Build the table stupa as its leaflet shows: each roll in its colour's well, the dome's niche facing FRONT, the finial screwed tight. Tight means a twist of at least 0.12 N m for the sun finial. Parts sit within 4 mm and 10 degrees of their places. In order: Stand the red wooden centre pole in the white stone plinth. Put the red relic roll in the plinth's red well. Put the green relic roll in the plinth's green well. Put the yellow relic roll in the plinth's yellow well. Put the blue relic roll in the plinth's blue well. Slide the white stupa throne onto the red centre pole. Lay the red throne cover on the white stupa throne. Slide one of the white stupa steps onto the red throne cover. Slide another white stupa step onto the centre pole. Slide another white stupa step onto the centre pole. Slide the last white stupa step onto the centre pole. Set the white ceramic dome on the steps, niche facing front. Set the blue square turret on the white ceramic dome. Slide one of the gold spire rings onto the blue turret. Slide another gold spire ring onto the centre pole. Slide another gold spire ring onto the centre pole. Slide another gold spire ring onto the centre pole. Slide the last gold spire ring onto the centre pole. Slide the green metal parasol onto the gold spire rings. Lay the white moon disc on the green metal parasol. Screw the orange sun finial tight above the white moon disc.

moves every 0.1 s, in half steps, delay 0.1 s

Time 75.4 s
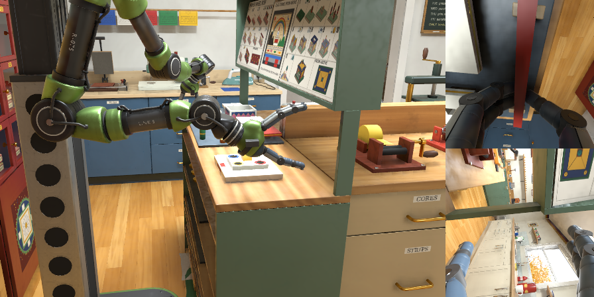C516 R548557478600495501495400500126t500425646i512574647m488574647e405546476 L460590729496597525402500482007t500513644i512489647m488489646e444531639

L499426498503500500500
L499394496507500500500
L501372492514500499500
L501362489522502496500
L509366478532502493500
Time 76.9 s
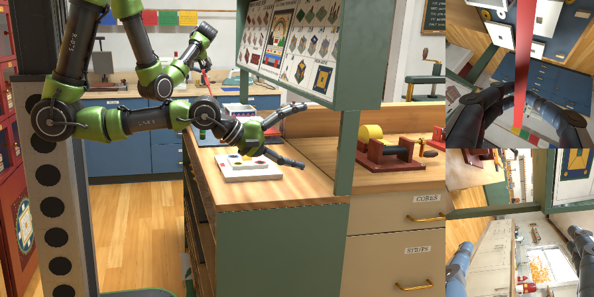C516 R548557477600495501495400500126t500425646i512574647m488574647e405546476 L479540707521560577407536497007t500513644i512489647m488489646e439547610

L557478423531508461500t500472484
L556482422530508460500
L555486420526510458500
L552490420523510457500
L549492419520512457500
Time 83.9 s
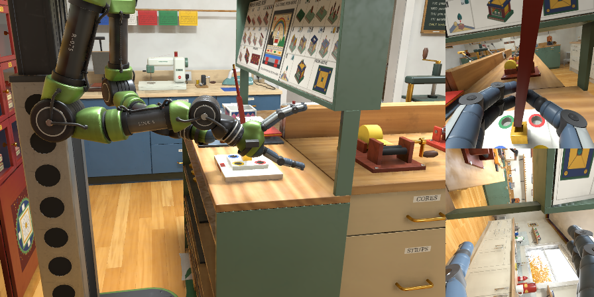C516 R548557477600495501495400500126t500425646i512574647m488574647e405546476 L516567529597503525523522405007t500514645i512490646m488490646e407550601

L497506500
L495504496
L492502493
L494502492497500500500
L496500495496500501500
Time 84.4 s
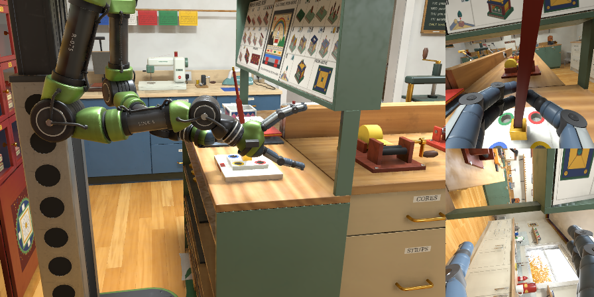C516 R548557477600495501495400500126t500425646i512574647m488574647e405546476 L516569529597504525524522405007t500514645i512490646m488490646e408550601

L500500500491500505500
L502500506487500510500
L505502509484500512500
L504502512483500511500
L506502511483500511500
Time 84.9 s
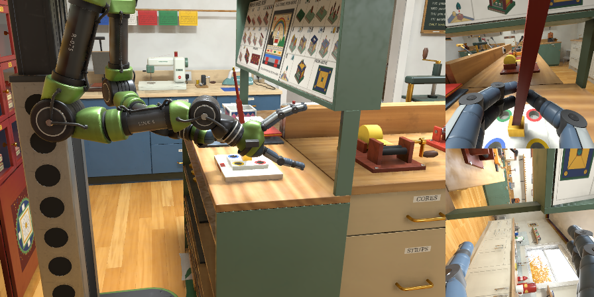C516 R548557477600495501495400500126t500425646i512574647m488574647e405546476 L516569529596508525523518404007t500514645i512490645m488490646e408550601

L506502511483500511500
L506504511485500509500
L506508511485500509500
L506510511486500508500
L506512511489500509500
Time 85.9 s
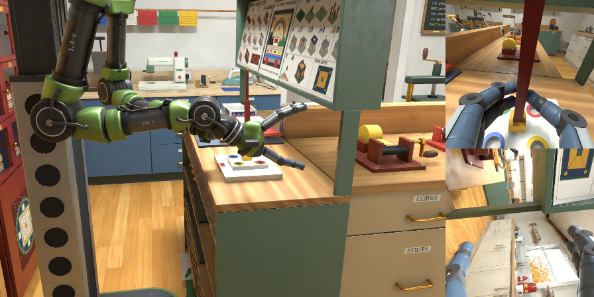C516 R548557477600495501495400500126t500425646i512574647m488574647e405546476 L519573533594525522522503402007t500514645i512490645m488490646e404549601

L500514503
L498514501
L500512500
L498508501
L498506501
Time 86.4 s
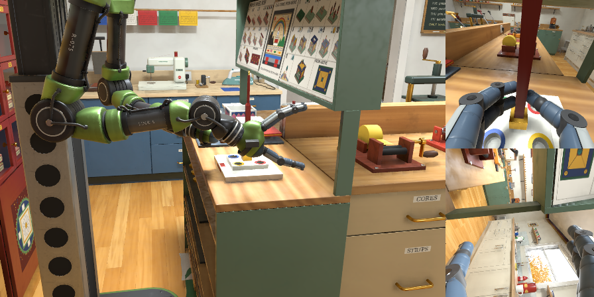C516 R548557477600495501495400500126t500425646i512574647m488574647e405546476 L519576533594525521522502402007t500514645i512490646m488490646e404549601

Lt500484493i500515493m500516492
Lt500498500i500502500m500502500
Lt500501500i500499500m500499500
Lt500502500i500497500m500497500
L500500500t500503499i500497499m500497499
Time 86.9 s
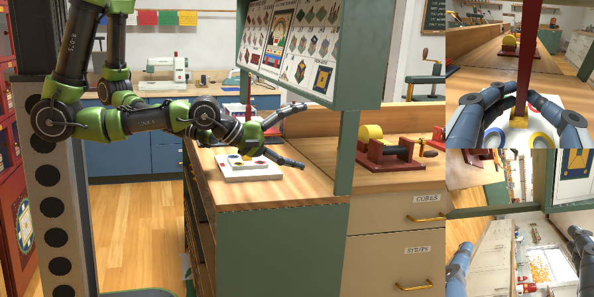C516 R548557477600495501495400500126t500425646i512574647m488574647e405546476 L519576533594525521522502402010t500516646i512488647m488489647e404549601

Lt500507500i500492500m500491500
Lt500512500i500487500m500487500
Lt500508500
hold
hold
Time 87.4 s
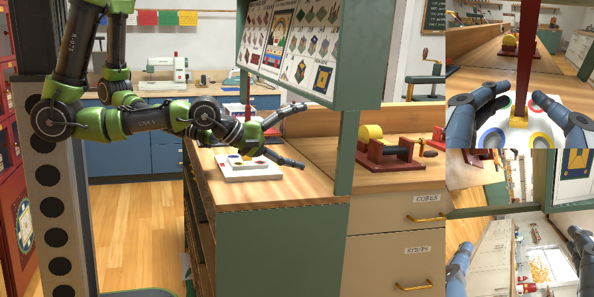C516 R548557477600495501495400500126t500425646i512574647m488574647e405546476 L519576533594525521522502402029t500525645i512479646m488479646e404549601

hold
hold
L476494495t500501500i500499500m500499500
L454488495
L443480521498498501500
L445476557498496504500
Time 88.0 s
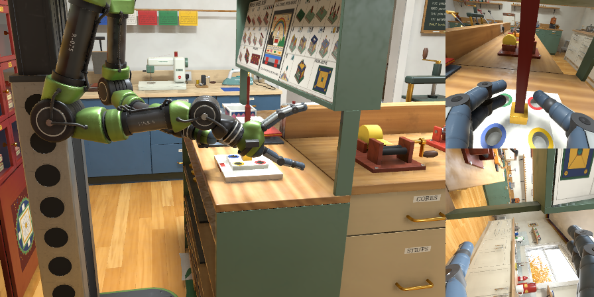C516 R548557477600495501495400500126t500425646i512574647m488574647e405546476 L516576533594525521522502402037t500528645i512474646m488474646e404549603

L452474595495488514500
L456472617494480522500
L462470628489470531500t500496500i500503500m500502500
L467470631485464539500t500499500i500501500m500501500
L477468631481460545500t500496499i500503499m500503499
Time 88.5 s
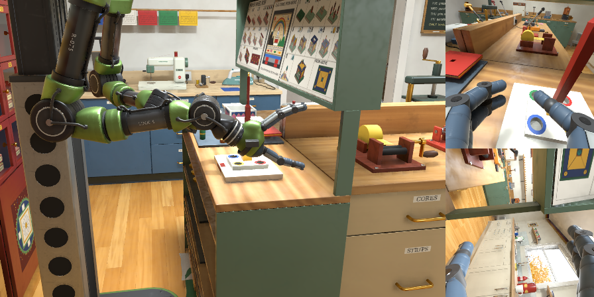C516 R548557477600495501495400500126t500425646i512574647m488574647e405546476 L506571552588537529531502405037t500527645i512474646m488474646e392543613

L486466629477458545500t500501500i500499500m500499500
L497464631474458545500i500500501m500500501
L508464632472458542500t500501501
L519466634469460542500
L528468635466460538500
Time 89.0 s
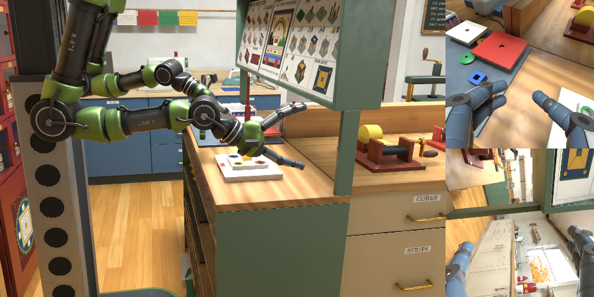C516 R548557477600495501495400500126t500425646i512574647m488574647e405546476 L503565580560567543557501418035t500526645i512474647m488474647e380542599

L530472638464460535500
L527478641463458534500
L515492645460458533500
L502506644459458532500
L490518644456458528500
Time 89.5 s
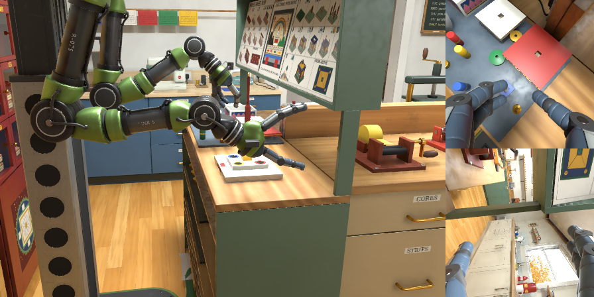C516 R548557477600495501495400500126t500425646i512574647m488574647e405546476 L508561608528590534578500437034t500526646i512475647m488475647e405551581

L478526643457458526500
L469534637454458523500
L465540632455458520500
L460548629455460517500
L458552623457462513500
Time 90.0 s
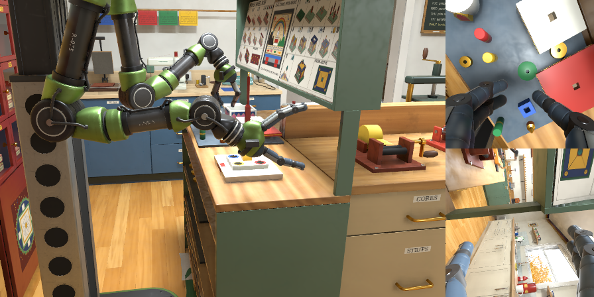C516 R548557477600495501495400500126t500425646i512574647m488574647e405546476 L505566634505599510592499460034t500526646i512475647m488475647e427552591

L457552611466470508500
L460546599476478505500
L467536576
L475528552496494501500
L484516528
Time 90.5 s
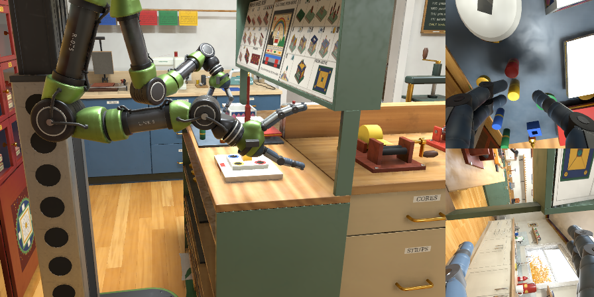C516 R548557478600495501495400500126t500425646i512574647m488574647e405546476 L497577659497599483598500483034t500526646i512475647m488475647e434549605

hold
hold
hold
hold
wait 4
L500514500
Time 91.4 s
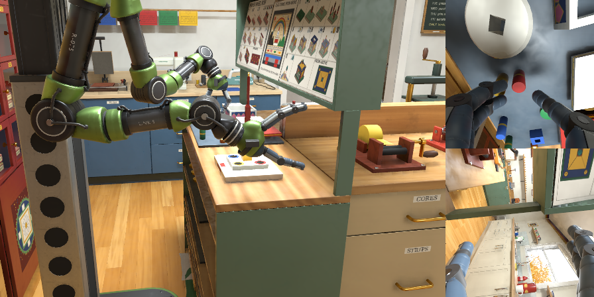C516 R548557477600495501495400500126t500425646i512574647m488574647e405546476 L495579663498599483599500484034t500526646i512475647m488475647e434549606

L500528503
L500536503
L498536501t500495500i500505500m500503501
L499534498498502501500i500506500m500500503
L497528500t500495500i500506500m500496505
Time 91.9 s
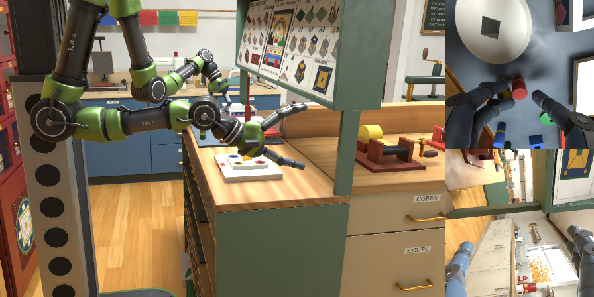C516 R548557477600495501495400500126t500425646i512574647m488574647e405545476 L496583664498599483599500484024t500524646i512477647m488490641e434548606

Li500506500m500494506
L496516498500500500500t500501500i500506500m500496505
Lt500501500i500506500m500504501
L498496497i500506500m500505500
Li500506500m500506500
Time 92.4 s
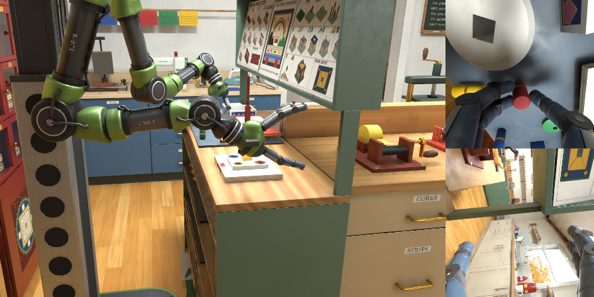C516 R548557478600495501495400500126t500425646i512574647m488574647e405546476 L495587664496598482599501483018t500522646i512485647m488487647e433549606

Li500506500m500506500
Li500507500m500501500
Li500507499m500500499
Lt500493498i500504498m500506498
Lt500487496i500507496m500510496
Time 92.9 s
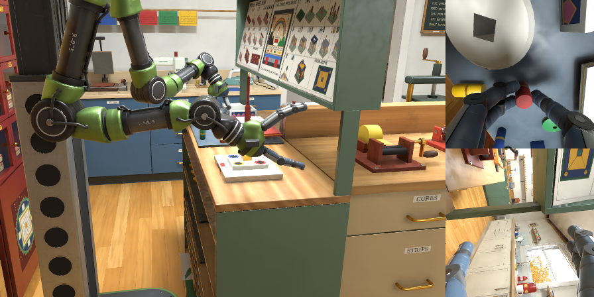C516 R548557477600495501495400500126t500425646i512574647m488574647e405546476 L495587664496598483599501483015t500523646i512491648m488490647e433549606

L499486498t500491497i500504497m500507497
L499464498t500491497i500507497m500507497
L499436496t500490497i500508496m500509496
L500412490i500509496
L509408466t500489497m500510496
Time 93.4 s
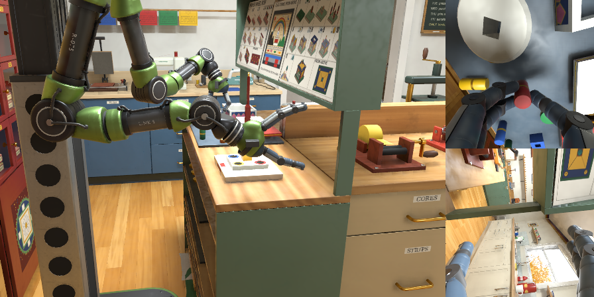C516 R548557477600495501495400500126t500425646i512574647m488574647e405546476 L495580663497598483599500483013t500521645i512491647m488492647e434548607

L520422431t500489496i500509496
L532448397500500500500t500488495i500510495m500511495
L543472376t500486495i500512495m500512495
L549488367t500486495
L551498365m500513494
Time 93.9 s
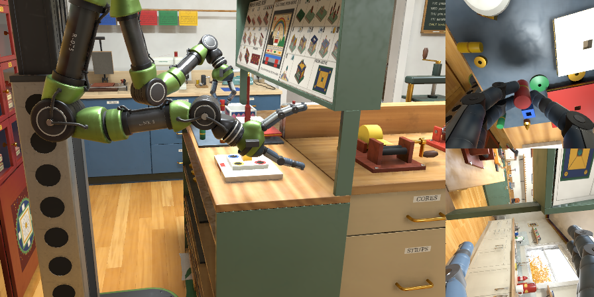C516 R548557477600495501495400500126t500425646i512574647m488574647e405546476 L501568646497599483599501483012t500520645i512491647m488492647e434549602

L547504368499502498500
L543508369499506498500
L540506368498518497500
L541504366498534494500
L539502364498548494500
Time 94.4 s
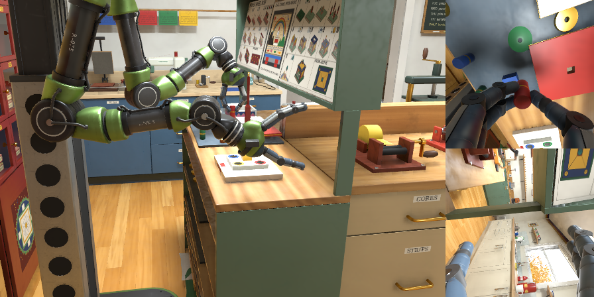C516 R548557477600495501495400500126t500425646i512574647m488574647e405546476 L511569619496599483597500477012t500520645i512491647m488492647e430551592

L538500362498558491500
L536500364497562492500
L535500365495564491500
L532502367494564492500
L531502366494564492500
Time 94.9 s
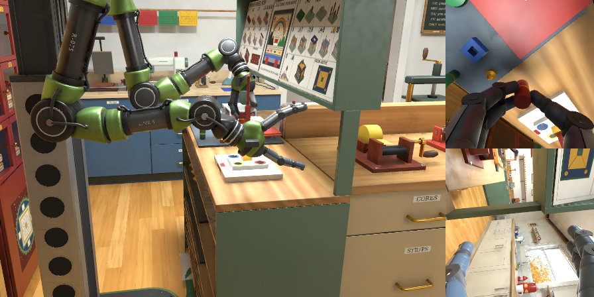C516 R548557477600495501495400500126t500425646i512574647m488574647e405546476 L519569590494599485580495440012t500520645i512491647m488492647e432551588

L529502364492564493500
L530504361492564493500
L530506361492564493500
L527508361492564493500
L525508362491564495500
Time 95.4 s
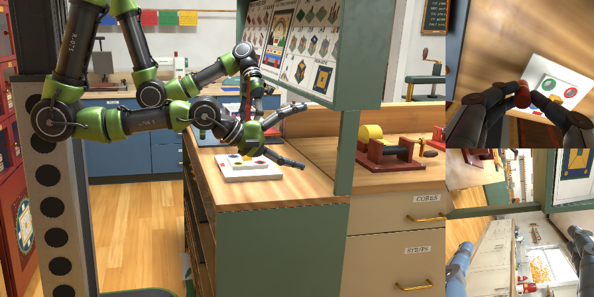C516 R548557477600495501495400500126t500425646i512574647m488574647e405546476 L524571561491598484545490411012t500520645i512491647m488492647e440550585

L522508362489564496500
L523510369490556497500
L521510383493544498500
L517514404494530499500
L512518430496518498500
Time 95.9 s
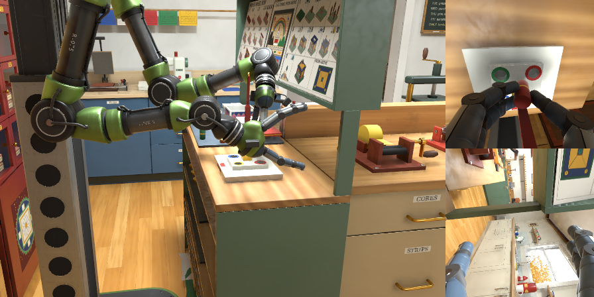C516 R548557477600495501495400500126t500425646i512574647m488574647e405545476 L529573534486598484506485401012t500520645i512491647m488492647e453546578

L507518457
hold
hold
hold
hold
hold
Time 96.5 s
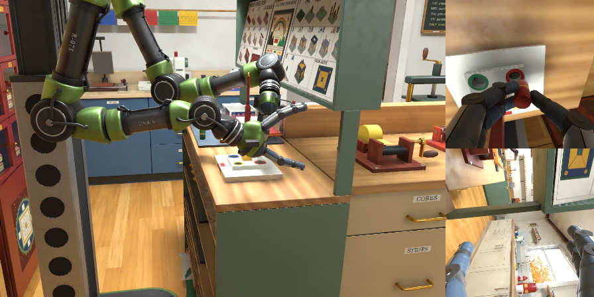C516 R548557477600495501495400500126t500425646i512574647m488574647e405545476 L530576526486598483501483401012t500520645i512491647m488492647e457544575

hold
L497500502
hold
hold
L498498501
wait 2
L498502501500500497500
L497506502500500493500
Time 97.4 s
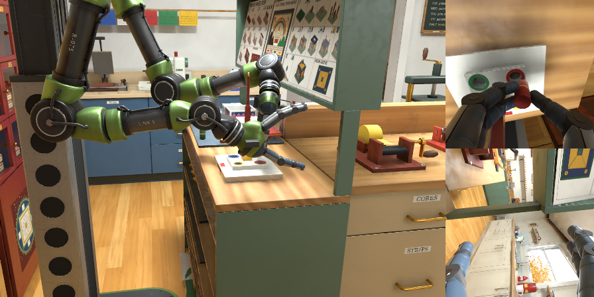C516 R548557477600495501495400500126t500425646i512574647m488574647e405545476 L530576527486598483501483401012t500520645i512491647m488492647e457544575

L495510504500500490500
L494512505500498487500
L494512505502498486500
L494514505502498486500
L494514505502500486500
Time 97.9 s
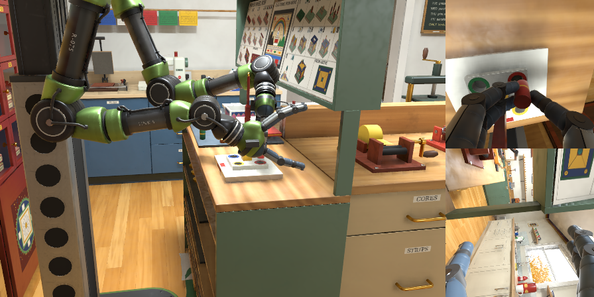C516 R548557477600495501495400500126t500425646i512574647m488574647e405545476 L530578527494598483500483401012t500520645i512491647m488492647e453546576

L495512504501500489500
L494512502500500493500
L496510501
L497510500
L498510501
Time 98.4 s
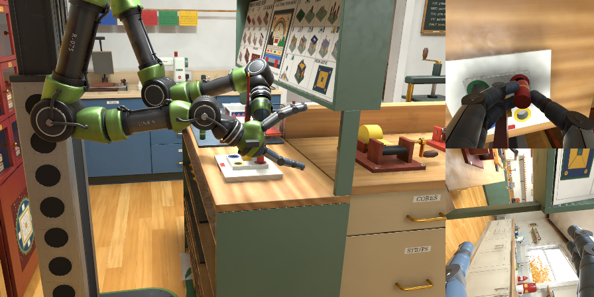C516 R548557477600495501495400500126t500425646i512574647m488574647e405545476 L529581528499599484499484401012t500520645i512491647m488492647e449547577

L497508502
L497506502t500487496i500513494m500513494
L496504505503500500500
L498504504506500501500
L498506501511500501500
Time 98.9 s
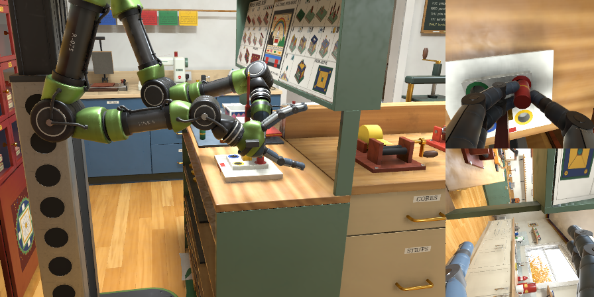C516 R548557477600495501495400500126t500425646i512574647m488574647e405545476 L529583528500599484499484401011t500520645i512491647m488493647e448547577

L499508498515500503500
L499512496518500504500
L500512493517500502500
L500508493517500502500
L497506492515500503500
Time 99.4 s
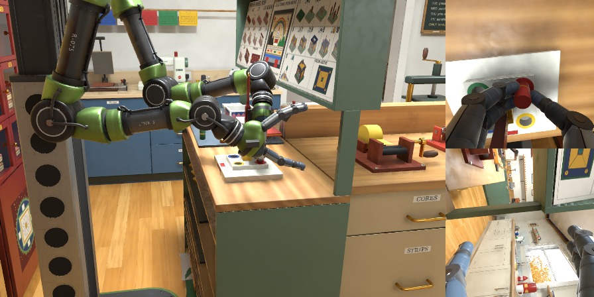C516 R548557477600495501495400500126t500425646i512574647m488574647e405546476 L530584528498600493499493400012t500521645i512491647m488493646e450547575

L498502494511500501500
L498502497t500490497i500509496m500510496
Lt500497499i500503499m500503499
Lt500501500i500499500m500499500
Lt500502500i500498500m500498500
Lt500503500i500497500m500497500
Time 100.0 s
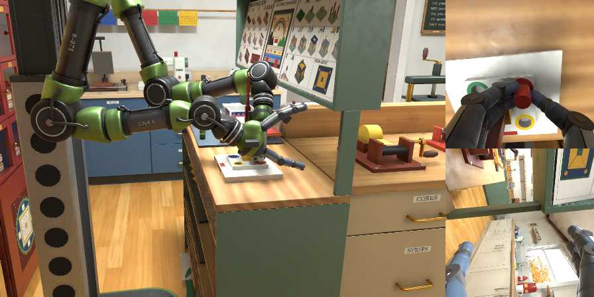C516 R548557477600495501495400500126t500425646i512574647m488574647e405545476 L530585527497600501500501400013t500522645i512490647m488492647e452546573

Lt500504500i500496500m500496500
Lt500509500i500484499m500482499
Lt500506501i500486500m500484500
L498498501t500502500i500490500m500488500
Lt500497500m500496500
